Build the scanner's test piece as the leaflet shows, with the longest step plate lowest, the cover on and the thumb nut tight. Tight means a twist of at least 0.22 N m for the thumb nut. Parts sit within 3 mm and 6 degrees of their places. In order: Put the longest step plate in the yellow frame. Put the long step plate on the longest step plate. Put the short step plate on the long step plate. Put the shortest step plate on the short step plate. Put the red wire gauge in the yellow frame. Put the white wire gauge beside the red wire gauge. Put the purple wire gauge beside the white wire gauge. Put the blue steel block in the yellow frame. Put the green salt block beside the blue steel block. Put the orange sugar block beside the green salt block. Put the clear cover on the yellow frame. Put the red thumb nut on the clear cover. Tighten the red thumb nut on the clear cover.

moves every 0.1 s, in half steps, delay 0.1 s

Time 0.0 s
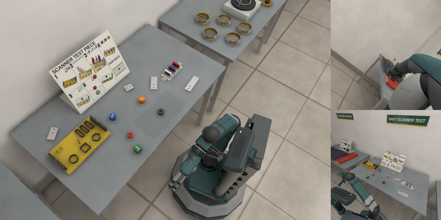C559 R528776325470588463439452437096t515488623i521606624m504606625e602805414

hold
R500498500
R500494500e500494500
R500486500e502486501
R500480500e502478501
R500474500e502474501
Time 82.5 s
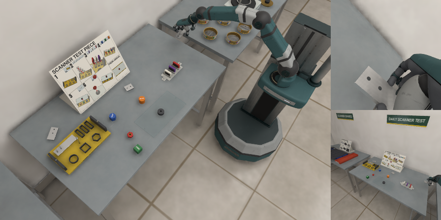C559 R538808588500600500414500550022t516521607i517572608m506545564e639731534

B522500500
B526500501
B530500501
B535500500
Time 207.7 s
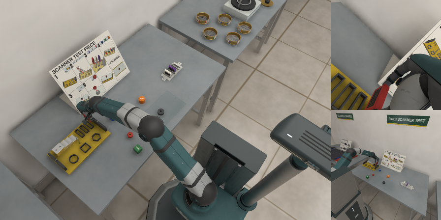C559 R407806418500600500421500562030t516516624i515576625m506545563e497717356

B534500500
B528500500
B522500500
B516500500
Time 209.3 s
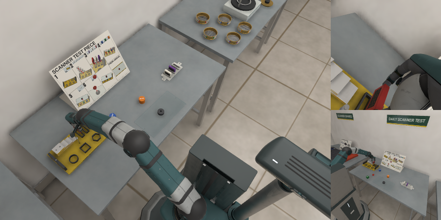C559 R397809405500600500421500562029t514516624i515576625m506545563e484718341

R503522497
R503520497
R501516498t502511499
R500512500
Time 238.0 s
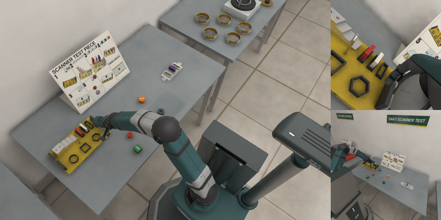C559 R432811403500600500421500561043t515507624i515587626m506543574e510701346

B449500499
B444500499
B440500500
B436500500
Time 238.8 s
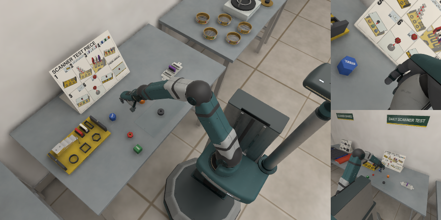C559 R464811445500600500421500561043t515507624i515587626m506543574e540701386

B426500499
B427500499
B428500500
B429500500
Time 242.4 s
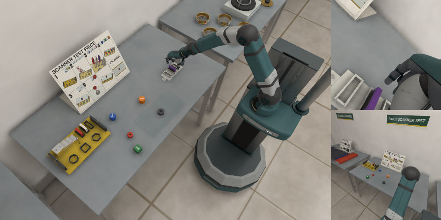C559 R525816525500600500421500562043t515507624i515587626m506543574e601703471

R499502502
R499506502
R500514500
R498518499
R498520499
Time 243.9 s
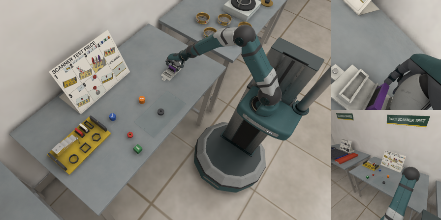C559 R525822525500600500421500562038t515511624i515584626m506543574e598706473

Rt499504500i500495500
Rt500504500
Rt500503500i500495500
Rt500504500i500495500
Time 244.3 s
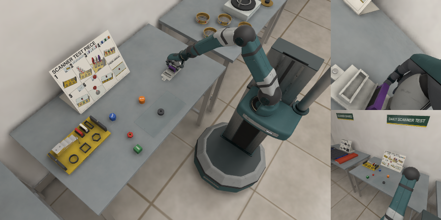C559 R525822525500600500421500562031t515515624i515579626m506543574e598706473

Rt500499500i500499500
Rt501504500i501496499m500500499
Rt501508499i501492499m500500497
Rt501511499i501490499
Rm500500497
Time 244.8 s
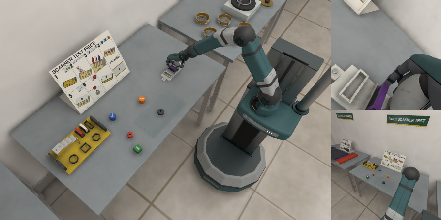C559 R525822525500600500421500562030t515516624i515577625m506544573e598706473

Rt500511499i501489499m500500497
Ri501489498m500500497
Rm500500497
Rm500500497
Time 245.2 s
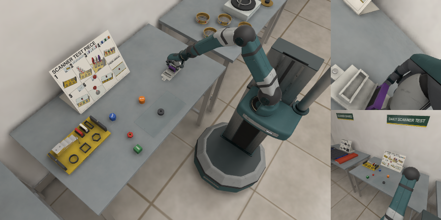C559 R525822525500600500421500562029t515516624i515576625m506544569e598706473

hold
Rt501512498m500500497
hold
R500496500m500500497
R500494500
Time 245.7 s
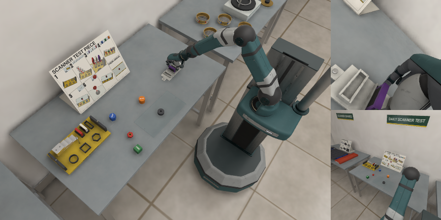C559 R525822525500600500421500562029t515516624i515576625m506544565e598706473

R500492500
R500490500t501511499m500501499
R500486500
R500484500
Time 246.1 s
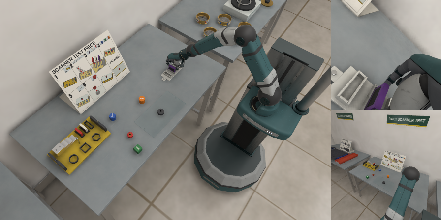C559 R525820525500600500421500562029t515516624i515576625m506544563e599705472

R500482500
R500480500
R500480500
R498470499
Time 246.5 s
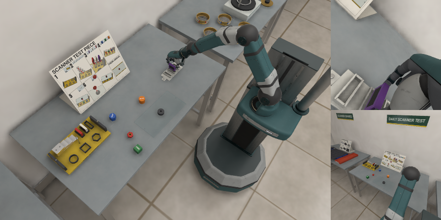C559 R525816525500600500421500562029t515516624i515576625m506545563e601704471

R496456502
R488456508
R475468521
R462484531
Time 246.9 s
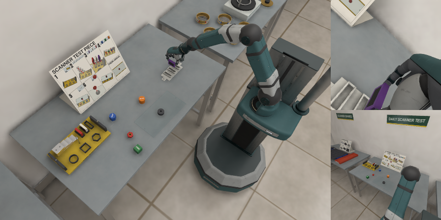C559 R523808526500600500421500562029t515516624i515576625m506545563e603701469

R453492539
R450496542
R451496540
R453496539
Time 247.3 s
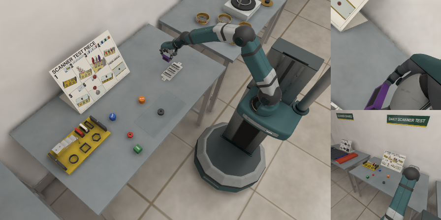C559 R513807535500600499421501562029t515516624i515576625m506545563e598707473

R453496539
R461498532
R474498523
R486498514500502503500
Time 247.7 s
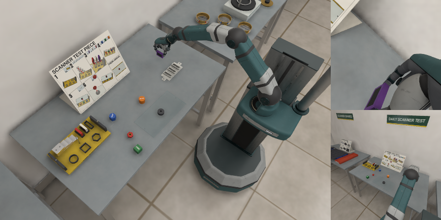C559 R504806542501600499421501562029t515516624i515576625m506545563e592715478

hold
hold
hold
hold
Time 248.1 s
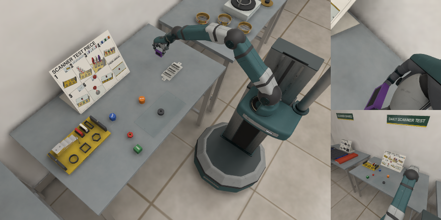C559 R503806543499600499422500562029t515516624i515576625m506545563e591717479

B503500500
B510500500
B518500500
B525500500
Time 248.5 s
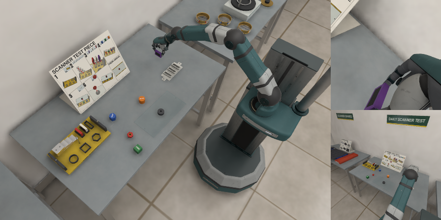C559 R501806541499600499422500562029t515516624i515576625m506545563e590717477

B531500500
B538500500
B544500500
B550500500
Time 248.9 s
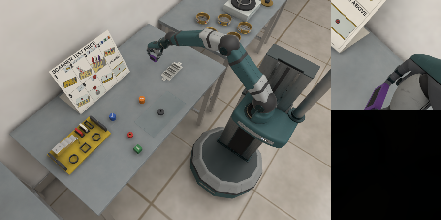C559 R492806530499600499422500562029t515516624i515576625m506545563e582717467

B555500500
B560500500
B564500499
B567500499
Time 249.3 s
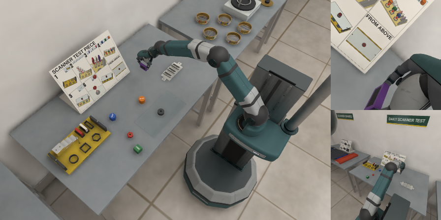C559 R477806510499600500422500562029t515516624i515576625m506545563e568717449

B570500500
B572500500
B572500500
B572500500
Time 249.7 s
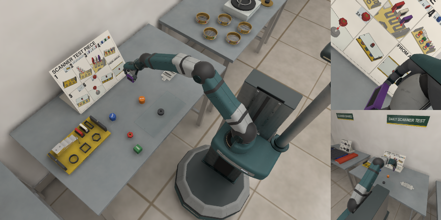C559 R459806486499600500422500563029t515516624i515576625m506545563e550717425

B573500500
B572500500
B570500500
B567500500
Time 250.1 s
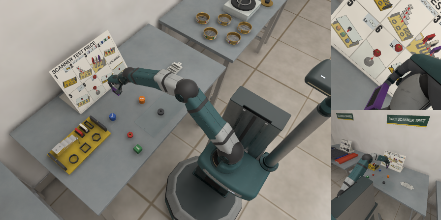C559 R440806462499600500422500562029t515516624i515576625m506545563e531717400

B563500499
B559500499
B555500500
B550500500
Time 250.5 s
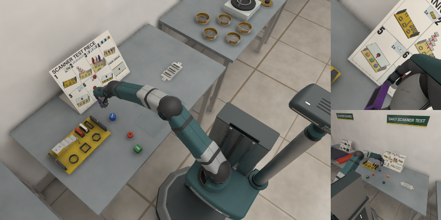C559 R424806441499600500422500563029t515516624i515576625m506545563e514717378

B544500500
B538500500
B531500500
B524500500
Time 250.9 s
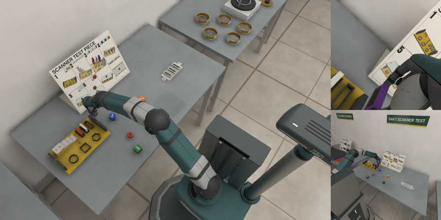C559 R413806426499600500422500563029t515516624i515576625m506545563e502717363

B517500500
B510500500
hold
hold
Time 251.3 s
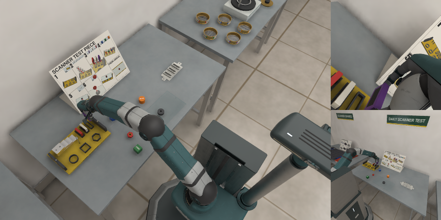C559 R409806421499600500422500563029t515516624i515576625m506545563e497717357

hold
hold
R498502499
R498506499
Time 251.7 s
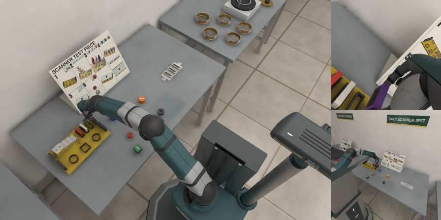C559 R409806421499600500422500563029t515516624i515576625m506545563e497717357

R498510496
R499514492
R499520489498498499500
R498522490
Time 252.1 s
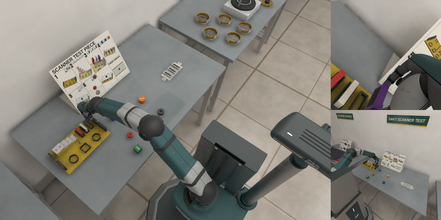C559 R409808420499600499422500562029t515516624i515576625m506545563e497717357

R496524489
R497524487500498500500
R499522492
R500518497
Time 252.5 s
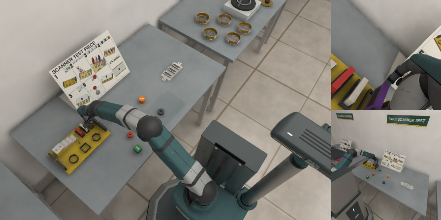C559 R408814418500600499421501561029t515516624i515576625m506545563e495719357

R500512500
R502508501498500499500
hold
R500500500500500500500
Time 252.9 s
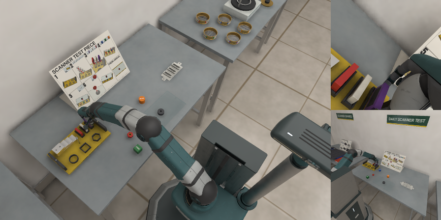C559 R408816418501600498421501561029t515516624i515576625m506545563e494720357

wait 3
R502500501
R500502503
hold
R500504500
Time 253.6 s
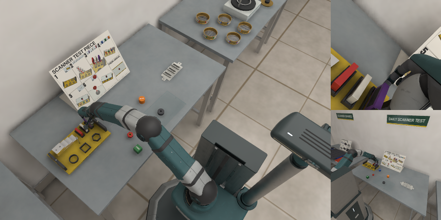C559 R408816418500600499421501561029t515516624i515576625m506545563e494720357

R500504500
R500504500
R500504500
hold
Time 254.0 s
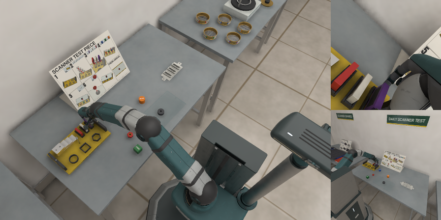C559 R408817418500600499421501561029t515516624i515576625m506545563e494721358

R500504500
R500506500
R500506500
R502506501
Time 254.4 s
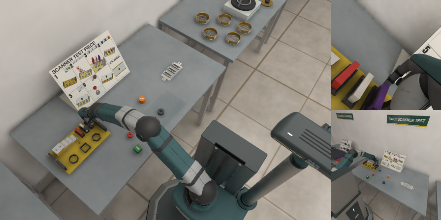C559 R408818418500600499421501561029t515516624i515576625m506545563e494722358

R502504501
R500502500
R500502500
R500502500
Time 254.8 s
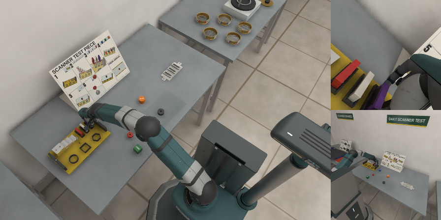C559 R408819418501600499421501561029t515516624i515576625m506545563e494722358

R500502500
R500502500
R500504500
hold
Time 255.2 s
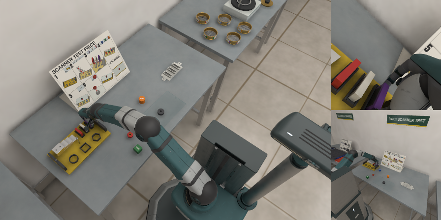C559 R408820418501600499421501561029t515516624i515576625m506545563e493722358

R500502500
R500502500
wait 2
Rt500506499i500495499
Rt501500500i500500501
Rt500498500i500502500
Rt500496500i500504500
hold
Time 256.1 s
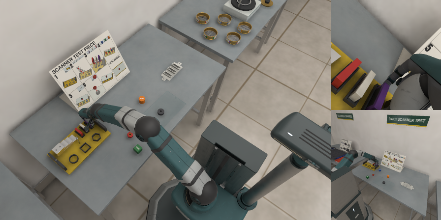C559 R408820418501600499421501561032t515515624i515578626m506545563e493723358

hold
Rm500499505
Rm500498507
Rm500499509
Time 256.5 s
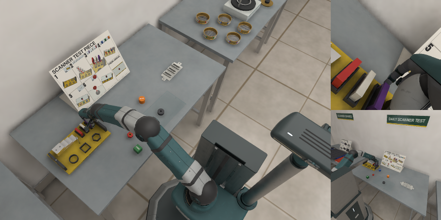C559 R408820418501600499421501561036t515512624i515581625m506544565e493723358

hold
R500498500m500501504
hold
R500494500m500500502
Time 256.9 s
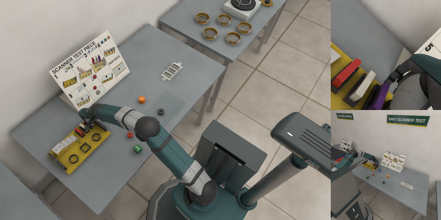C559 R408820418500600499421501561036t515512624i515581625m506543573e493723358

R500486500
R500474500
R502458501
R510452510500502500500
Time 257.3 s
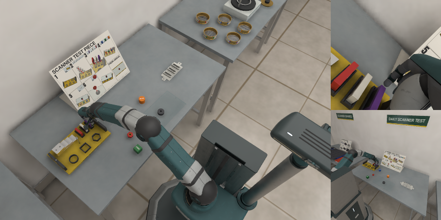C559 R408816418500600499421501561036t515512624i515581625m506543574e494721358

R523460526502504501500
R535474542502508501500
R548492555500510500500
R557502562500512500500
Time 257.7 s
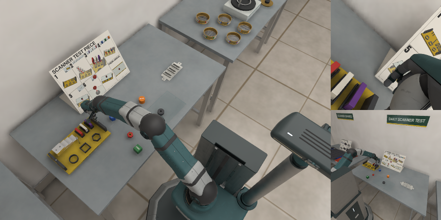C559 R413809425500600500424500565036t515512624i515581625m506543574e498717358

R563504565500514500500
R566502564500514500500
R570500563500514500500
R571500558500514500500
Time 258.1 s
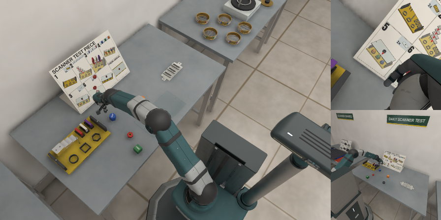C559 R427810438500600500431500572036t515512624i515581625m506543574e503717363

R572500557500514500500
R572500557500514500500
R571500555500514500500
R565500550500514500500
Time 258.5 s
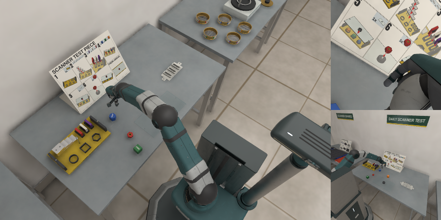C559 R442810450500600500439500579036t515512624i515581625m506543574e509715367

R555502540500510500500
R544504528500508500500
R532504518
R520502511500502500500
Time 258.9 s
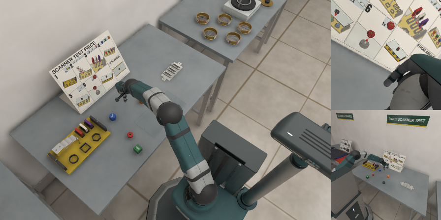C559 R452810458500600500446500584036t515512624i515581625m506543574e514715370

hold
R502500501500500500500
R500500500
hold
B503500499
